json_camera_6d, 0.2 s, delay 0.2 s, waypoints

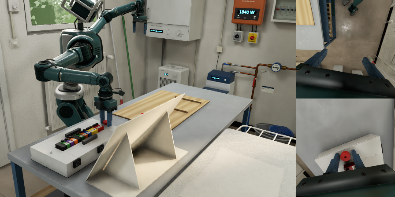R -199 112 1296, -4 94 34, 75 25 -62, 38. L -67 -515 2117, -4 94 33, -70 -26 67, 110. Base. Camera 624, 4 -94 -34
{"right": {"position": [-0.199, 0.112, 1.296], "rotation": [0.663, -0.231, 0.712, 0.748, 0.250, -0.615], "gripper": 0.038}, "left": {"position": [-0.067, -0.515, 2.117], "rotation": [-0.716, 0.210, -0.666, -0.698, -0.263, 0.666], "gripper": 0.110}, "base": [0.000, 0.000, 0.000]}

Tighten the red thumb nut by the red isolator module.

{"right": {"position": [-0.198, 0.112, 1.296], "rotation": [-0.164, -0.337, 0.927, 0.986, -0.023, 0.165], "gripper": 0.038}, "left": {"position": [-0.066, -0.515, 2.116], "rotation": [-0.722, 0.206, -0.661, -0.691, -0.269, 0.671], "gripper": 0.110}, "base": [0.000, 0.001, 0.000]}
